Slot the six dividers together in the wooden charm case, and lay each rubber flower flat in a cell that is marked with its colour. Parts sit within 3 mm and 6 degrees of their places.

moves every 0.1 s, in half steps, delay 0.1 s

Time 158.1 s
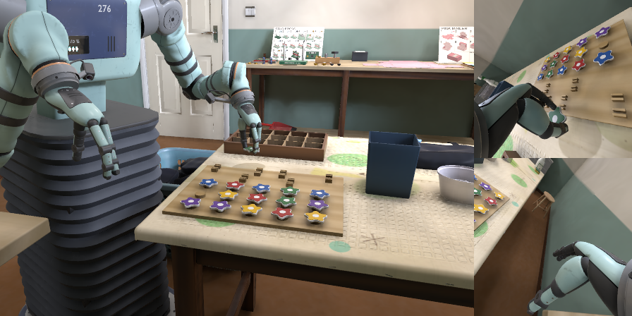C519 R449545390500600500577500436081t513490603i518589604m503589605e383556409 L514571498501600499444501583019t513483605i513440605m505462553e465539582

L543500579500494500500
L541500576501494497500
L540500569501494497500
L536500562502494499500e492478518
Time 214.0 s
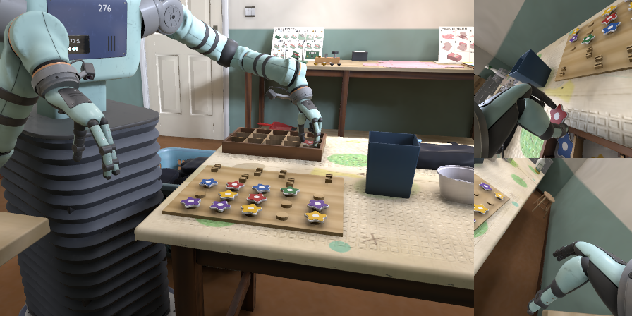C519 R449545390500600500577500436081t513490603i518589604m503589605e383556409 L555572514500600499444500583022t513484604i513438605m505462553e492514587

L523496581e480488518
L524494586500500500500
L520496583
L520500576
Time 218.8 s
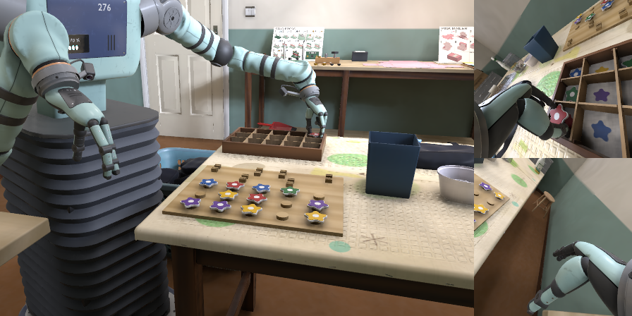C519 R449545390500600500577500436081t513490603i518589604m503589605e382556409 L565576547498600496446502584021t513484604i513438605m505462553e487516589

L494494501503500501500
L489492501506500503500
hold
hold
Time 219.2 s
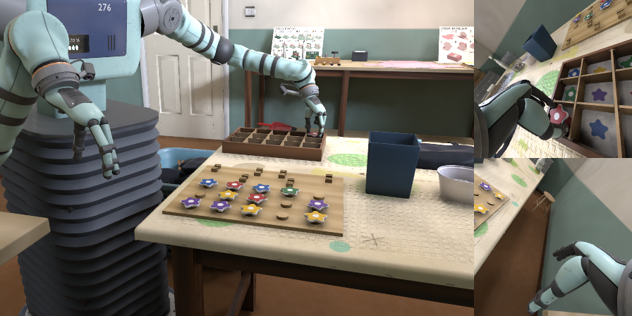C519 R449545390500600500577500436081t513490603i518589604m503589605e382556409 L564575548496600499446499584021t513484604i513438605m505462553e487514589

hold
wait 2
Lt501496500i500504500
Lt500501500i500501500
Li500499500
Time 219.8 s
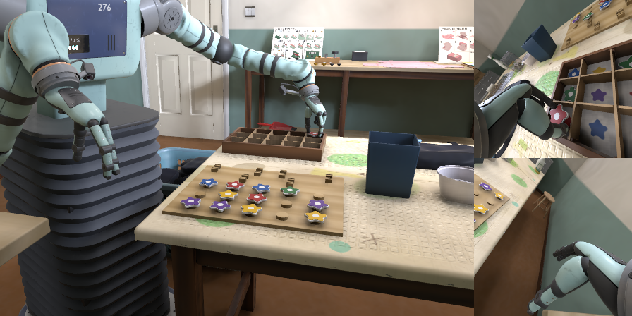C519 R449545390500600500577500436081t513490603i518589604m503589605e382556409 L564575548496600499446499584023t513485604i513437606m505462553e488514589

Lt500501500i500498500
Lt500502500i500498500
Lt500503500i500498500
Li500498500
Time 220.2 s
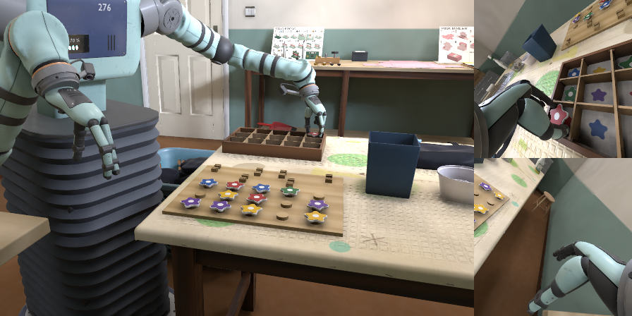C519 R449545390500600500577500436081t513490603i518589604m503589605e382556409 L564575548496600499446499584025t513486604i513435606m505462553e488514589

Lt500503500
Lt500503500
Lt500503500
Lt500504500
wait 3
Lt501503500
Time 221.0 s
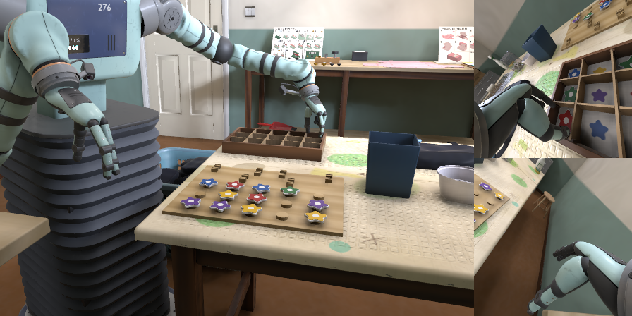C519 R449545390500600500577500436081t513490603i518589604m503589605e382556409 L564575548496600499446499584028t513489604i513433606m505462553e488514589

hold
Lt501503500
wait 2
L498488501
L497480499
L496478493t500500501m500501502
L495478482500498500500t499498500m500500505
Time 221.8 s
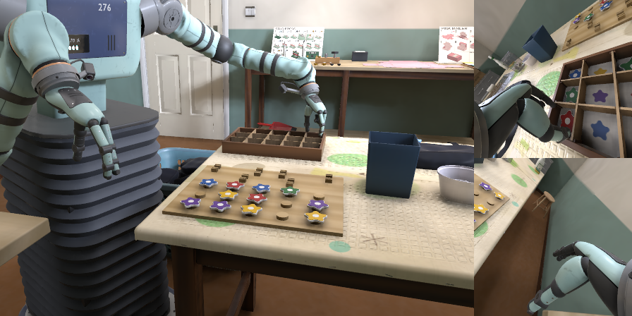C519 R449545390500600500577500436081t513490603i518589604m503589605e382556409 L564573547496600499446499584030t513491604i513433606m505462553e488512590

L493482467m500500505
L491488452499498498500m500500505
L489494440499496498500m500501504
L487494434500496500500m500501503
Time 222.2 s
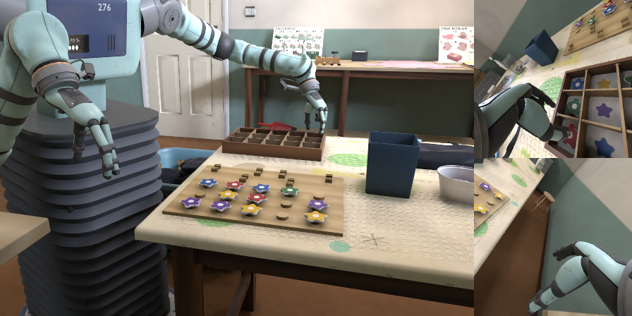C519 R449545390500600500577500436081t513490603i518589604m503589605e382556409 L563571541496600499445499583028t513489604i513433606m505463559e489511590

L485494426500496500500m500500502
L483494418499496498500
L484494412499496498500
L485494409499496498500e528520468
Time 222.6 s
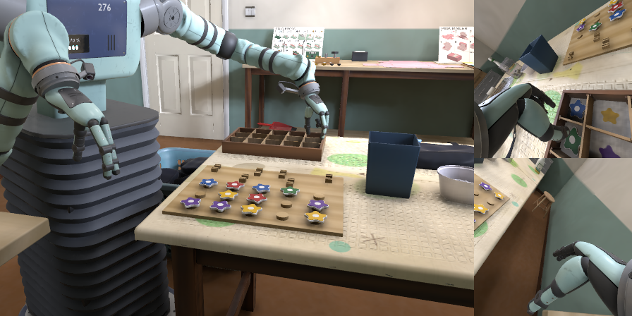C519 R449545390500600500577500436081t513490603i518589604m503589605e382556409 L560571522497600499442499581027t513488604i513433606m505463562e495511586

L484496412501494497500
L483498413
L482498411499496498500
L483498410499494498500
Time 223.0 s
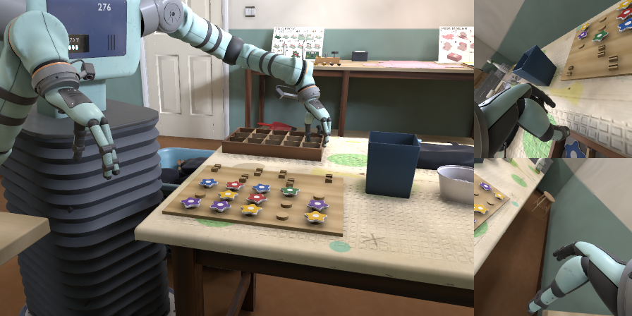C519 R449545390500600500577500436081t513490603i518589604m503589605e382555409 L558571505498600500439499579027t513488604i513433606m505463562e499515580

L483496410500494500500
L481496410500496500500e522546437
L481496410499496498500
L482496411499496498500
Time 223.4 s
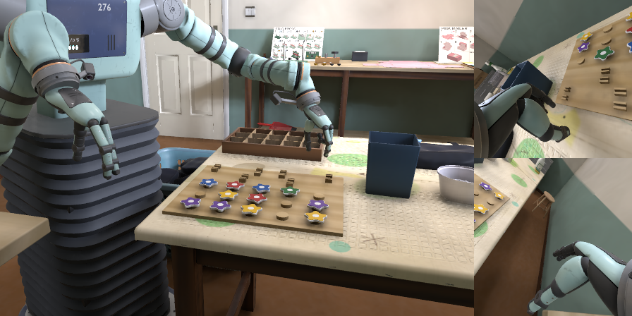C519 R449545390500600500577500436081t513490603i518589604m503589605e383556409 L554571482498600500435499576027t513488604i513433606m505463562e506526563

L483496413499496498500
L484496415499494498500
L485496414
L487496413499496498500
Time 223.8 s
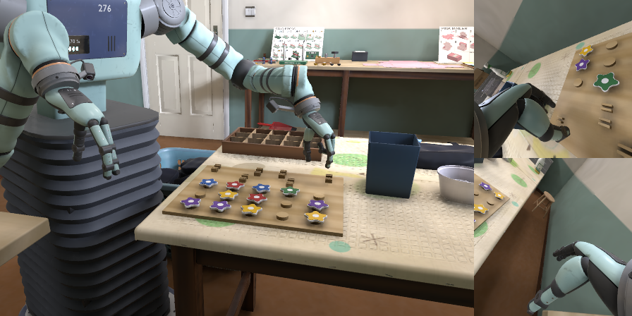C519 R449545390500600500577500436081t513490603i518589604m503589605e383556409 L551571462499600500432500574027t513488604i513433606m505463562e509532547

L484494412499494498500
L482492416
L483498422501496497500
L486506432501496497500
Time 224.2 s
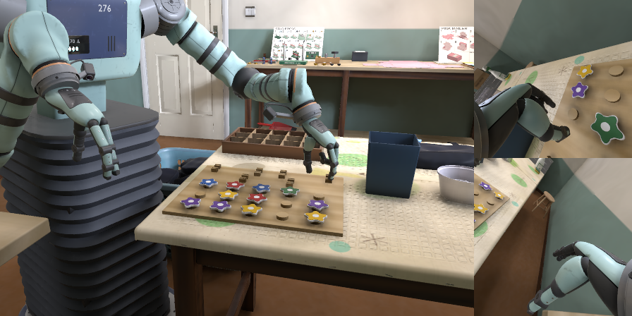C519 R449545389500600500577500436081t513490603i518589604m503589605e383556409 L548571446499600500430500572027t513488604i513433606m505463562e510535533

L488510447499496498500
L490512462
L493508476
L495504487
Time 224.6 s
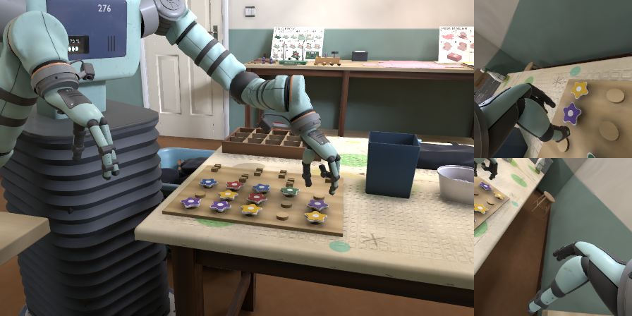C519 R449545389500600500577500436081t513490603i518589604m503589605e383556409 L546574433500600500428500570027t513488604i513433606m505463562e508536521

hold
L497498499
hold
hold
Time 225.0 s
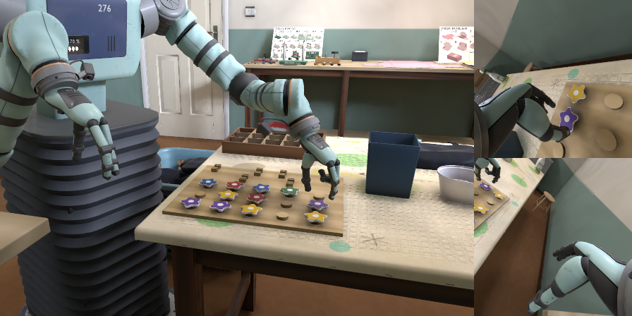C519 R449545389500600500577500436081t513490603i518589604m503589605e383556409 L545575431501600500428501570027t513488604i513433606m505463562e508536519

hold
hold
L499496503
L500498504
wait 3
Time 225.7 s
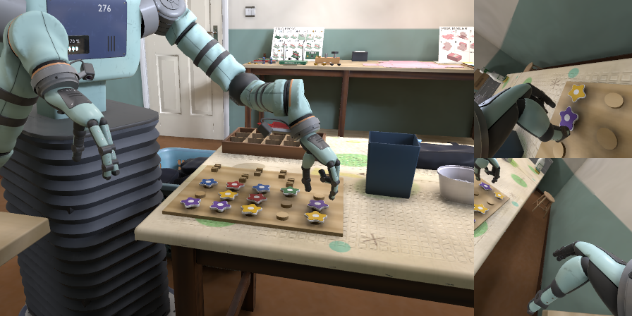C519 R449545389500600500577500436081t513490603i518589604m503589605e383556409 L545575431501600500428501570027t513488604i513433606m505463562e508536519

L497500499t500502501i500498500
L497506499
L496510500501500502500t500501500
L496514500
L498514501
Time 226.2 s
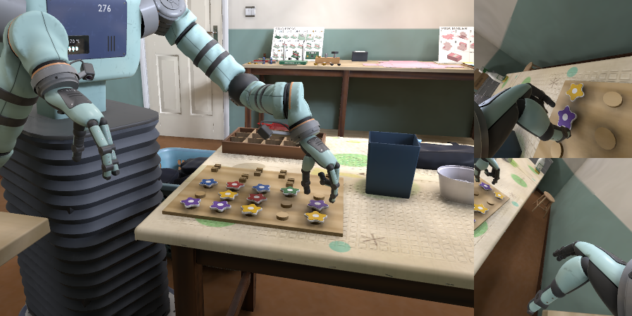C519 R449545389500600500577500436081t513490603i518589604m503589605e383556409 L545577431500600500428500570030t513490605i512432606m505463562e507537519

L498514501
L498512501
L498508501
L498504501
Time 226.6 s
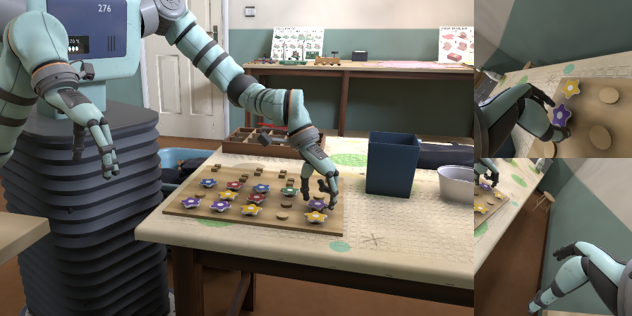C519 R449545389500600500577500436081t513490603i518589604m503589605e383556409 L545581431500600500428500570030t513490604i512432606m505463562e506538519

hold
hold
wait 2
L497496499
L496494498
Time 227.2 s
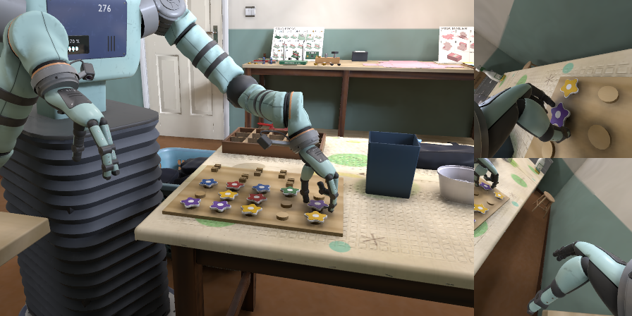C519 R449545389500600500577500436081t513490603i518589604m503589605e383556409 L545581431500600500428500570030t513490604i512432606m505463562e506538519

hold
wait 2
Lt500495500i500505500
hold
Lt500495500i500505500
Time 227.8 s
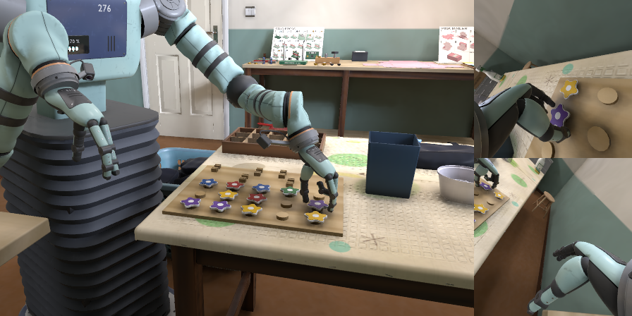C519 R449545389500600500577500436081t513490603i518589604m503589605e383556409 L545581431500600500428500570027t513488604i512434606m505463562e506538518

Lt500496500i500506500
Lt500498500i500504500
Lt501496499i501505499m500500498
Lt500495499m500500497
Lt500493499i500506499
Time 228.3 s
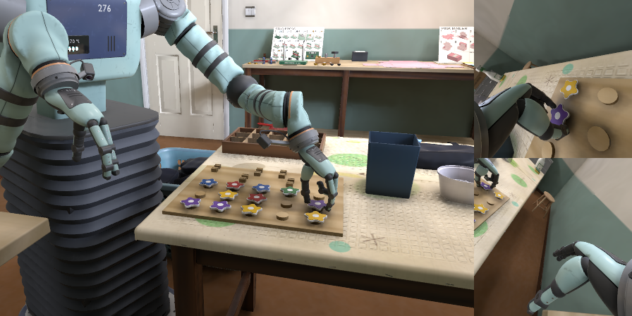C519 R449545389500600500577500436081t513490603i518589604m503589605e383556409 L545581431500600500428500570023t513486604i513437605m505463560e506538518

Li500506499m500500497
hold
Lm500500498
L498494501i501507499m500500498
L497488502t501493499
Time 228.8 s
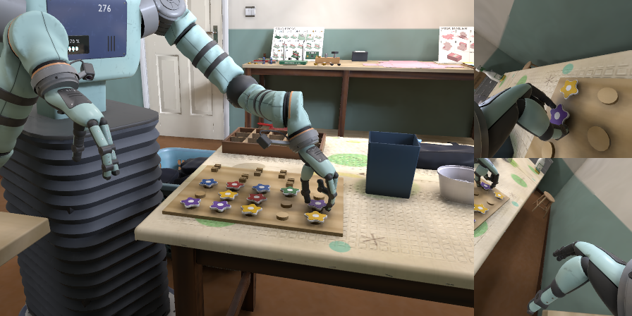C519 R449545389500600500577500436081t513490603i518589604m503589605e383556409 L545581431500600500428500570023t513486604i512437605m505463557e506538518

L498482504
L499474505m500500499
L498468513
L499466526t500493499
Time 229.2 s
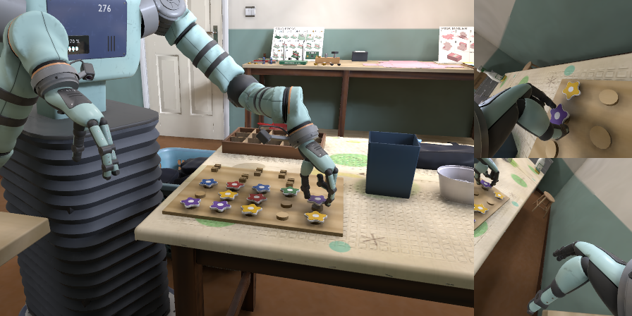C519 R449545389500600500577500436081t513490603i518589604m503589605e383556409 L544577432500600500428500570022t513485604i513438605m505463556e507537520

L500468539500502500500t500492499i501508499
L499470551500504500500m500500499
L500476564500504500500t500491499i501509499
L501486578500504500500m500499498
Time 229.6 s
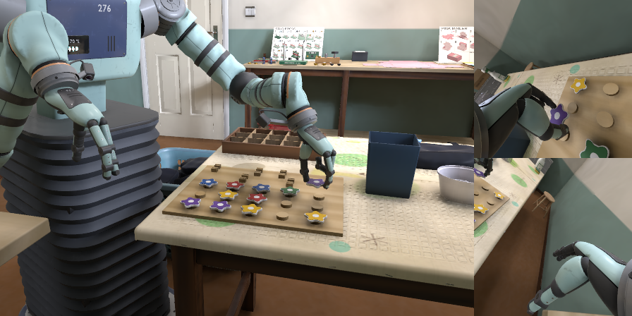C519 R449545389500600500577500436081t513490603i518589604m503589605e383556409 L544571441500600500430500571022t513485604i513438605m505463555e508536531

L500496585500504500500
L502502591501506502500t501491499i501509498
L504502595501506502500
L503498593500504500500
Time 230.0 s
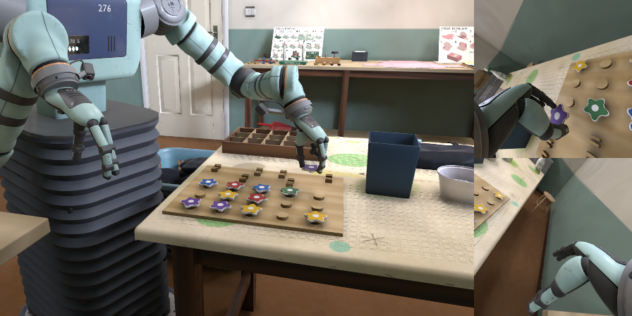C519 R449545389500600500577500436081t513490603i518589604m503589605e383556409 L545570460500600500433500574022t512485604i513438605m505462553e506533551

L501496594500504500500
L501498594501506502500
L501498594501506502500
L501498594500504500500
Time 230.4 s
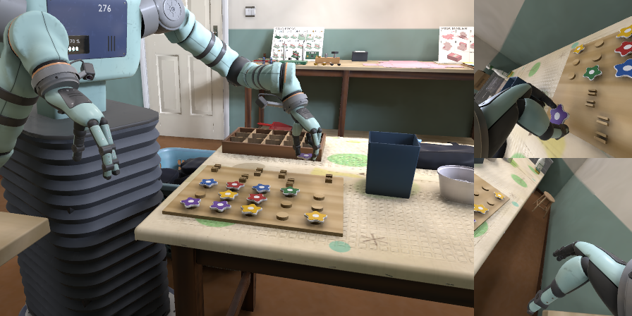C519 R449545390500600500577500436081t513490603i518589604m503589605e383556409 L546570481500600499436500576022t513485604i513438605m505462553e502525570

L501498594500504500500
L500500592502506499500
L498500593502506499500
L500498592501504502500
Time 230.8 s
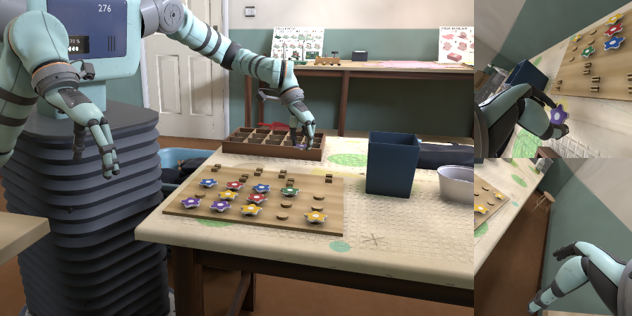C519 R449545390500600500577500436081t513490603i518589604m503589605e383556409 L546571502500600499439501579022t513485604i513438605m505462553e494514585

L501496590501504502500e468450544
L500496588502506499500
L498496584
L498498582500504500500
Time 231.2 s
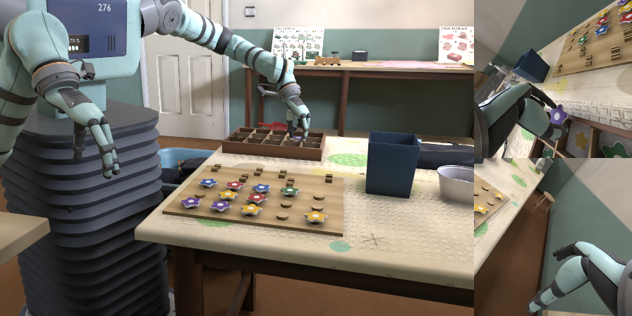C519 R449545390500600500577500436081t513490603i518589604m503589605e382556409 L546570522500600500442501581022t513485604i513438605m505462553e486503594

L498502568500504500500
L500506553
L500506537503502501500
L499502522
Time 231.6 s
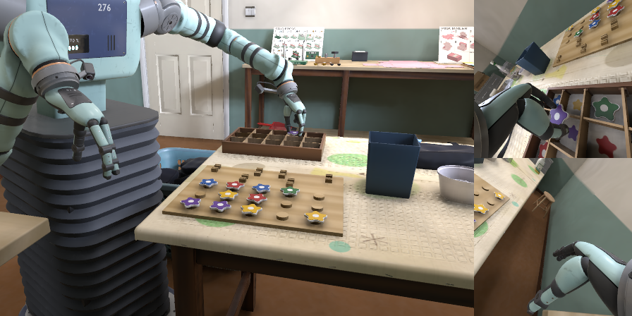C519 R449545390500600500577500436081t513490603i518589604m503589605e382556409 L546572536500600499443501582022t513485604i513438605m505462553e481501598

L497498511
hold
hold
hold
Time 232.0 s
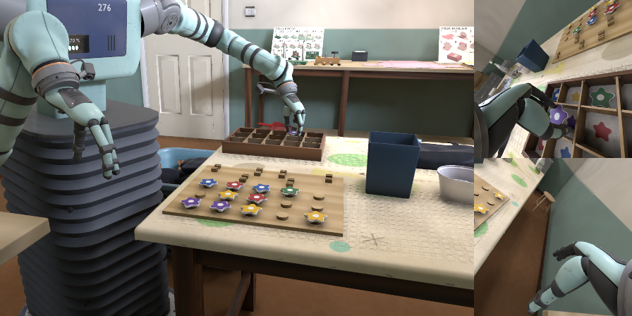C519 R449545390500600500577500436081t513490603i518589604m503589605e382556409 L546572538500600500444500583022t513485604i513438605m505462553e481501598

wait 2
L498496501
L498498501
L498500501499500503500
L498502501499500505500t502490499i500508499
L498504501499500505500
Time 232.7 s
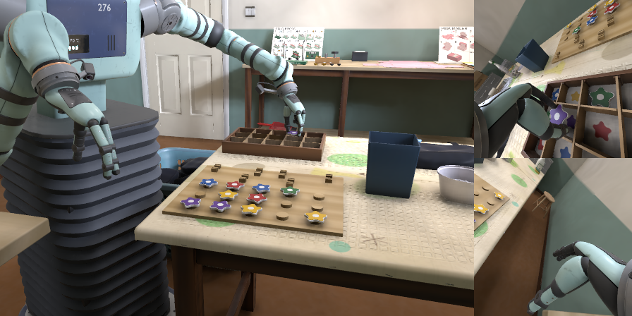C519 R449545390500600500577500436081t513490603i518589604m503589605e382556409 L547572538499600500444500583022t513485604i513438605m505462553e481501598

L498506501499500505500
L499508498
L497510499
L498506501t500492498
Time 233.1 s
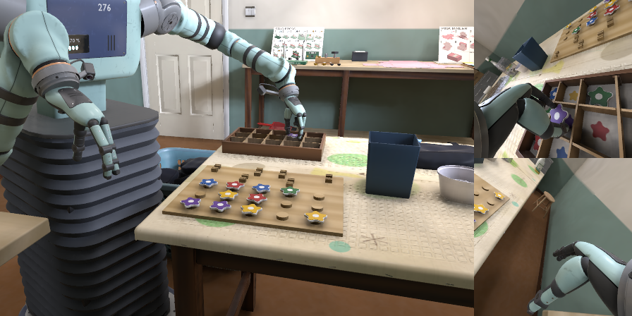C519 R449545390500600500577500436081t513490603i518589604m503589605e382556409 L547575538495600499444498583021t514484605i512438605m505462553e482503597

hold
L497496499
hold
hold
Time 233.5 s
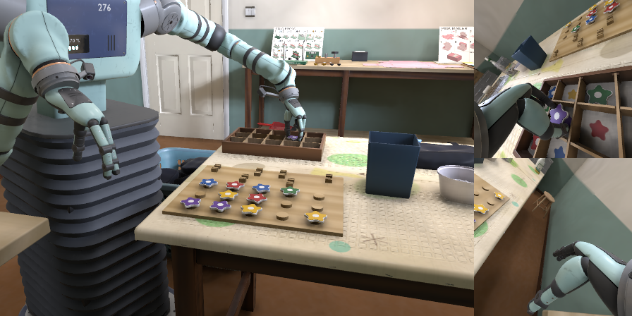C519 R449545390500600500577500436081t513490603i518589604m503589605e382556409 L547576538495600499444498583022t514484604i512438605m505462553e482503597

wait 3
L497496499
Lt499492499
hold
L497496499
hold
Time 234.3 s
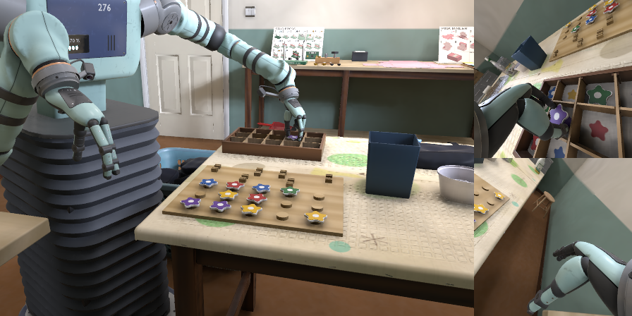C519 R449545390500600500577500436081t513490603i518589604m503589605e382556409 L547576538495600499444498583022t513485604i512438605m505462553e482503597

L497494499498502501500
L496494500497506499500
L497494502499506498500
L498496501499504498500
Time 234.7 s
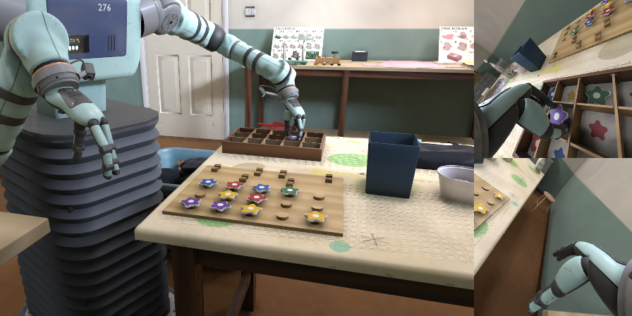C519 R449545390500600500577500436081t513490603i518589604m503589605e382556409 L546575538495600498447499585022t513485604i512438605m505462553e481504597

hold
L497496499
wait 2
Lt500493499i501507499
Lt500498500i500502500
Lt500501500i500499500
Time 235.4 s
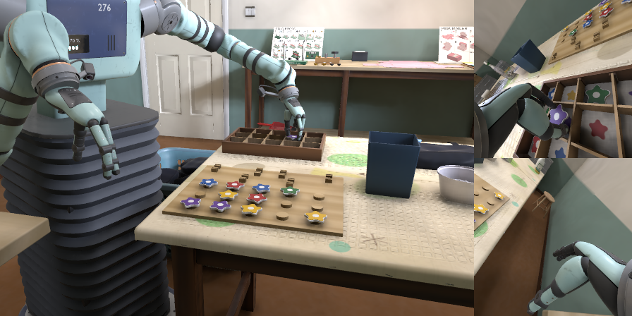C519 R449545390500600500577500436081t513490603i518589604m503589605e382556409 L546575538496600498447500585022t512485604i512438606m505462553e481505597

Lt500501500i500499500
Lt500502500i500498500
Lt500502500i500498500
Lt500503500i500497500
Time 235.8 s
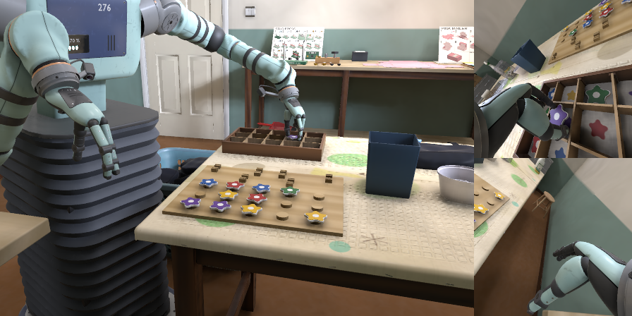C519 R449545390500600500577500436081t513490603i518589604m503589605e382556409 L546575538496600498447500585026t512487604i512435606m505462553e481505597

Lt500501500i500497500m500501503
Lm500501504
Lm500501504
hold
